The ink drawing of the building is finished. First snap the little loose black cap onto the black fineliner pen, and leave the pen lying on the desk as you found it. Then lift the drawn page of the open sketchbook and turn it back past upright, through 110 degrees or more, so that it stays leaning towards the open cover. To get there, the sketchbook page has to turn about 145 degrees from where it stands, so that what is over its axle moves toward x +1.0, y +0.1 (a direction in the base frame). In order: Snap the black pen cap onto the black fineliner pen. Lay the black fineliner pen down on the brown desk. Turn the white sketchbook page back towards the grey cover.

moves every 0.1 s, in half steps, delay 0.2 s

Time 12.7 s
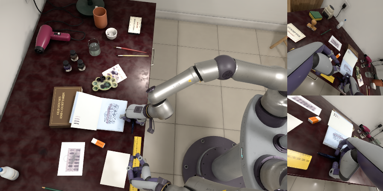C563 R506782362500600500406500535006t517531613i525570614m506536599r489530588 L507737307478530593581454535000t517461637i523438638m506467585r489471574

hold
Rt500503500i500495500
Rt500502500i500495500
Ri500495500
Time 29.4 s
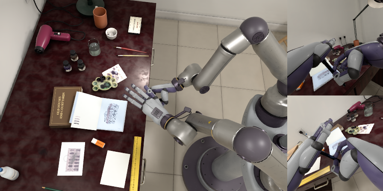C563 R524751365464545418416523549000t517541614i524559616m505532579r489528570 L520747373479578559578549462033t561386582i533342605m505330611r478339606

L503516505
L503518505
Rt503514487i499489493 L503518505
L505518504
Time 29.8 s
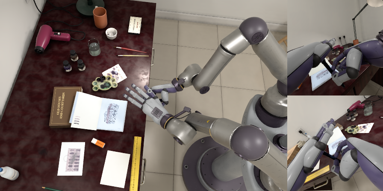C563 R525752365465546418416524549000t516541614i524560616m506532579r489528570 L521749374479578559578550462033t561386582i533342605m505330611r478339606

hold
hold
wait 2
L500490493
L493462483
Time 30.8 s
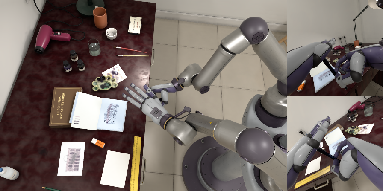C563 R524751365464545418416523549000t518541614i524560616m505532579r489528570 L519743371479578559578549462033t561386582i533342605m505330611r478339606

R485510510537502511500 L473478416491482501500
R483512510537502508500 L469492407491482501500
R480514507536502506500 L468498405490482500500
R481516504536502506500 L470498406488482501500
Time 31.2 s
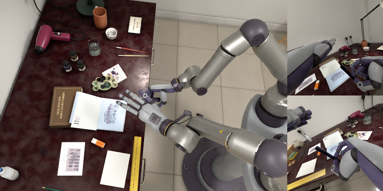C563 R522753367460557428416509553000t518541614i524560616m506532579r489528570 L514732356473581553581548467033t561386582i533342605m506330611r478339606

R481518501537500503500 L471500408490482502500
R480516499536500502500 L472502415490482502500
R482518498534502500500 L475504427488482501500
R482518495533502499500 L480506441488482501500
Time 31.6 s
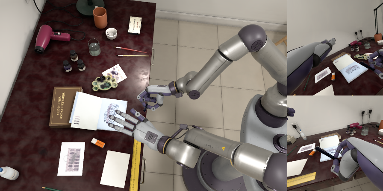C563 R517757369457572446416491554000t518541614i524560616m505532579r489528570 L507732335466584543585547475033t561386582i533342605m505330611r478339606

R482520495533500494500t501514488 L485510452490482500500
R482520495531500493500 L488512459490482500500
R483520493529500492500 L487512465488482501500
R484520492527500490500 L488516469488482501500
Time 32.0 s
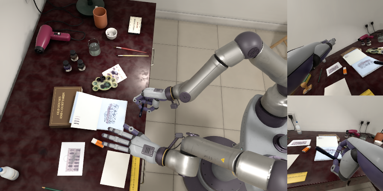C563 R513762369458584466417479551000t518541614i524560616m506532579r489528570 L502734321461586532587546483033t561386582i533342605m505330611r478339606

R484520492526500489500 L490516473488482501500
R484520492525500487500 L492516474490482502500
R487522492523498484500 L494516477490482502500
R489522491522498482500 L495516479490482500500
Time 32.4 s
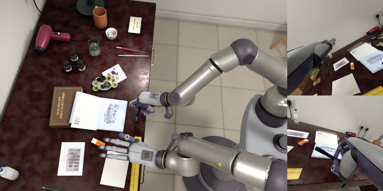C563 R510766368464592484415475546000t518541614i524560616m506532579r489528570 L500737313457588520589545492033t561386582i533342605m505330611r478339606

R488520494519498482500 L492516479490482500500
R490520493517496478500 L492516479488482501500
R491520494513494476500 L493516480490482502500
R492520496510492476500 L493516480491484501500
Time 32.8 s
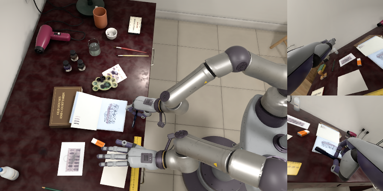C563 R507771367476597499412479542000t518541614i524560616m505532579r489528570 L498740308454589507589546501033t561386582i533342605m505330611r478339606

R495518496507490475500 L496510488493490500500
R498518497504490475500
R497520500501492484500 L498500501500500500500
R500524500
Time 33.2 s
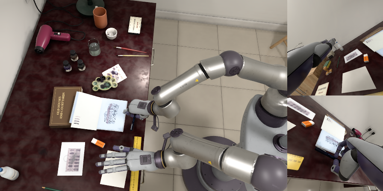C563 R507775366494600506407492536000t518541614i524560616m506532579r489528570 L497743303453588496588547508033t561386582i533342605m505330611r478339606

R500520500
R500516500
R500512500
R500508500
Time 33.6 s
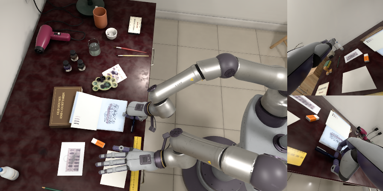C563 R507780366500600507406498533000t518541614i524560616m506532579r489528570 L496743303453588496588547508033t561386582i533342605m506330611r478339606

hold
hold
hold
Lt504502501i500502503m500501501
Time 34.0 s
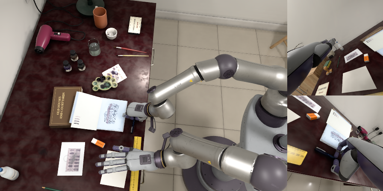C563 R507782366500600507406498533000t517541614i524560616m506532579r489528570 L496743303453588496588547508033t561386582i533342605m506330611r478339606

Lt521520513i499511513m500522518r501506507
Lt524551533i497525523m500575530r505548529
Rt502513489i499488492 Lt500581548i496534525m500610507r510602516
Lt452597544i496532519m500602474r510612480
Lt439577524r506579455
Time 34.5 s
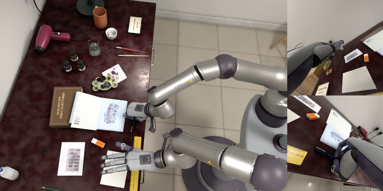C563 R507782366500600507406498533000t517541614i524560616m506532579r489528570 L496743303453588496588547508032t584418603i531359623m505379640r481368629

Lt453541506
Lt481521497m500507490
Lt489509497m500505491r500502494
R503502500 Lm500503492
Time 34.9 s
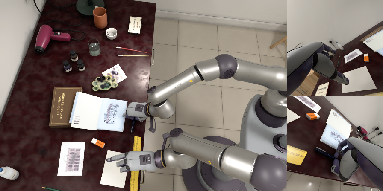C563 R507782366500600507406498533000t517540614i524559615m506532579r489528570 L497743303453588496588547508066t524505638i528385637m506460607r489468592

R507502500
R509500499t501507495i500494497 Lt499500500
Rt501500500i500500501
Rt500499500i500501500
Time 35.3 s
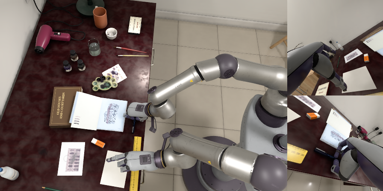C563 R508782366500600507406498533000t517540614i524559615m506532579r489528570 L496743303453588496588547508072t517513635i528385637m505463599r489469589

Rt500498500i500502499
Rt500497501i500502499
Rt500497500i500503500
Rt500493500i501509500m500501508r500500507
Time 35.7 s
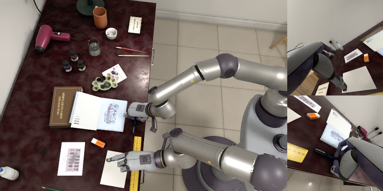C563 R508782366500600507406498533000t517539614i524561615m505532579r489528570 L496743303453588496588547508072t517512635i528385637m505463598r489469589

Rm500502510r500501510
Rt500497500m500502510r500501510
Rt500500499i500501500m500503510r500502510
Rt500500499i500501500m500503509r500502508 Lt500493501i500506501
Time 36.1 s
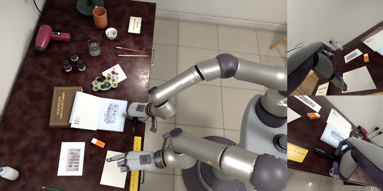C563 R508782366500600507406498533003t517532614i525570615m505533587r489528578 L496743303453588496588547508072t517512635i528385637m506463598r489469589

R500496500t500499499m500502507 Lt500487501i499511501
R500484500m500501504r500501503 Li499513500
R500464500 Lt500492501i499511500
R500442507502502499500t500497500i500502500 Li499511497
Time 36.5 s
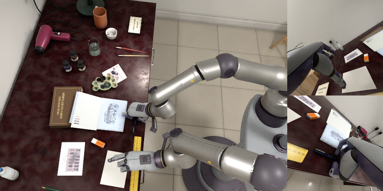C563 R508781366500600507406498533006t517531613i525571615m506536597r489530587 L496743303453588496588547508059t517504636i528394639m505463598r489469589

R502418520502504499500 Lt500501499i499511489
R510408535500506500500t500496501i500505500 Lt500504499i500506501m500501499r500500499
R519412551497508500500 Lt500503499i500501497m500501500
R524424562497510500500t500497501i500504499 L492506516498500497500t500496499i500502494
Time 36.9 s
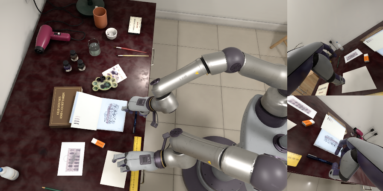C563 R508767369500600507406498535010t517528613i525573615m506536598r489531588 L496743303453588496588547508047t517499638i526409632m506463598r489469589

R531430571499512498500t500497501i500503499 L478516545493498490500t500491499i500502492m500500501
R536440575498514497500 L471524574492498486500t500491495r500500501
R541446579496516498500 L473524590494500485500t500493494i500500499
R548454581497516500500 L476524595497504485500t500495491
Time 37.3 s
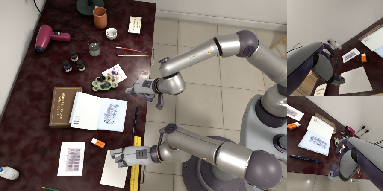C563 R514750382501600506409498542016t517525615i526578614m506536598r489531588 L494746310458590493590543507040t517494637i526411628m505464598r489469588

R553462582497516500500 L482522599500508486500t500496498i500503499m500500499r500500499
R556468583496518498500 L484522599501510487500t500495502i500506499m500501496r500501496
R560470582496518498500 L487522600503512490500t500500498i500499500m500499500r500500499
R564476577496518498500 L489524599504514492500t500501495m500499501r500500501
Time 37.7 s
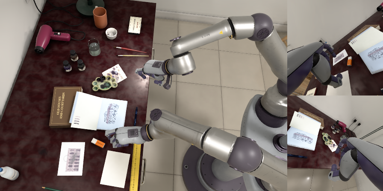C563 R525741400502600503415500553017t517524615i526579614m506536598r489531588 L489751330468594492595533503033t517487630i526412627m506464598r489469588

R567480575499520498500 L491524595505514494500
R572484574499520498500 L494532592505514494500i500499500m500500501
R575486572497520500500 L497542590507512495500
R579490567496520498500 L499558582507510495500
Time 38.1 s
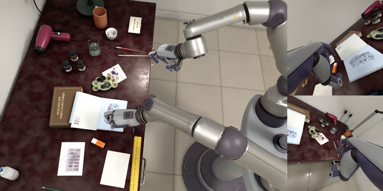C563 R539736417502600500424502564017t517524615i526579614m506536598r489531588 L487756352473596497596527495034t517487626i526411627m506463598r489469588

R581492563498520497500 L502572565506508498500
R566496549499516498500 L503564542503506500500
R531498523 L503532518
hold
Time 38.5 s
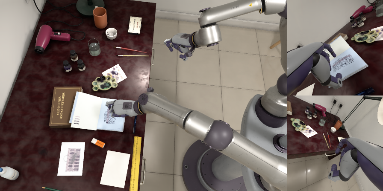C563 R557734431503600498434504575017t517524615i526579614m505536598r489531588 L488770368476597502597524489034t517487626i526411627m505463599r489469588

R499500498 L500500500
hold
hold
R500500500
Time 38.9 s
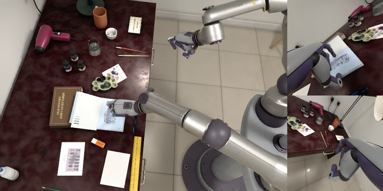C563 R559734432503600497435504576017t517524615i526579614m505536598r489531588 L488772369476597503596524489034t517487626i526411627m506464599r489469588

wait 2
L498506501
L496514501
L496516501500498500500
L496510501
L497506502
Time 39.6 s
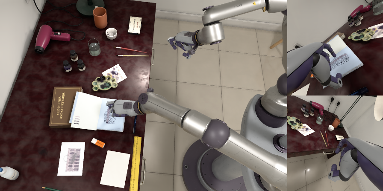C563 R559734432503600497435504576017t517524615i526579614m505536598r489531588 L487773369476597502596524489034t517487626i526411627m505464599r489469588

L497504500
L498504501
hold
L500502500
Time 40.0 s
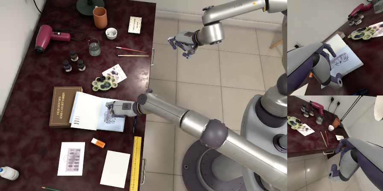C563 R559734432503600497435504576017t517524615i526579614m506536598r489531588 L487775369476597502596524489034t517487626i526411627m506464599r489469588

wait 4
L497504500
L496506501
hold
Lt500500501
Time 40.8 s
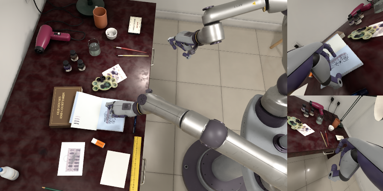C563 R559734432503600497435504576017t517524615i526579614m505536598r489531588 L486775369476597502596524489034t517487626i526411627m506464599r489469588

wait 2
L499504498
L497504500501500502500
L500502500501500509500
L503502498502500516500
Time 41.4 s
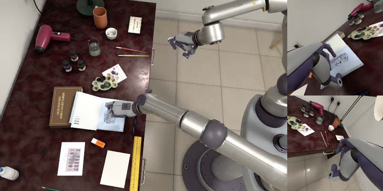C563 R559734432503600497435504576017t517524615i526579614m506536598r489531588 L486775369476597502596524489034t517487626i526411627m505464599r489469588

L504502499502500520500
L504502499502500523500
L504502499502500523500
L504502499502500523500t499500501
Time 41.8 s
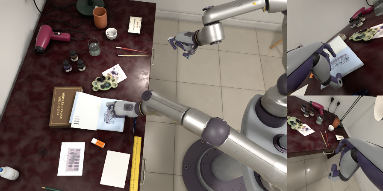C563 R559734432503600497435504576017t517524615i526579614m506536598r489531588 L486774369467594504594533490034t517487626i526411627m505464599r489469588

L503502500502500523500
L506502501502500523500
L504502499503500522500
L504502499503500522500
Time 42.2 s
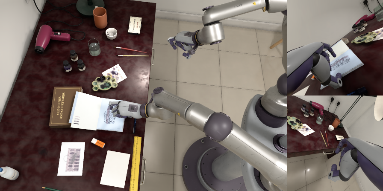C563 R559734432503600497435504576017t517524615i526579614m505536598r489531588 L487773369452588505587548490033t517486626i526411627m505464599r489469588

L504502499502500523500t500502500
L506504501501500522500
L503504500502500513500
Lt501503501
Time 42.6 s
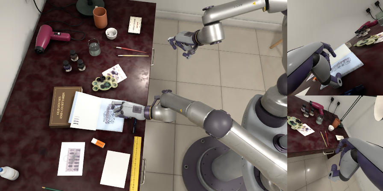C563 R559734432503600497435504576017t517524615i526579614m505536598r489531588 L488772369439579507579561491032t516486626i526411627m505464599r489469588

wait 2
L498504501
L496502501
L494496502t502503500
L491490501
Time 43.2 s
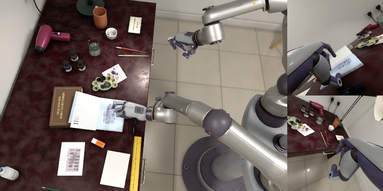C563 R559734432503600497435504576017t517524615i526579614m506536598r489531588 L488772369435576507575565492033t516487626i526411627m506464599r489469588

L488480501
L486470500
L483460500t500499500
L480452502
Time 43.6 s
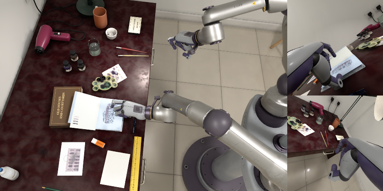C563 R559734432503600497435504576017t517524615i526579614m506536598r489531588 L486769370435576508575565492036t518490626i526411627m506464599r489469588

L473446504501500504500t499498500
L466442504501500509500
L462448505502500516500
L456452504503500525500t499499500
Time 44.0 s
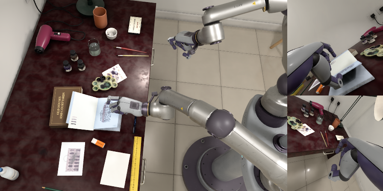C563 R559734432503600497435504576017t517524615i526579614m505536598r489531588 L481759370434575508574567492035t518489626i526411627m506464599r489469588

L450462506502500528500
L445470505502500528500
L443480506503500522500
L441488507503500518500
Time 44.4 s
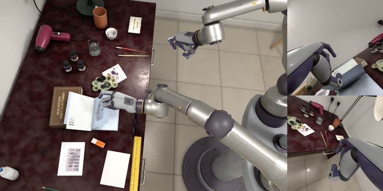C563 R559734432503600498435504576017t517524615i526579614m505536598r489531588 L472748371423564508563577493034t517487626i526411627m505464599r489469588

L444494508502500513500
L449502507501500512500
L453508506501502512500
L457512506502502510500t501504500
